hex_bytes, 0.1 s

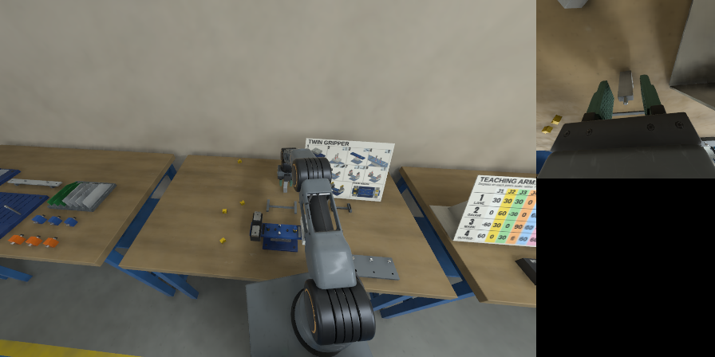R 96 712 657, -1 100 0, 100 1 -4, 43. Base. Head -10 46. Camera 763, 0 72 69, 100 0 0

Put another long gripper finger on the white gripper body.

800800800800800800F79800800800800800
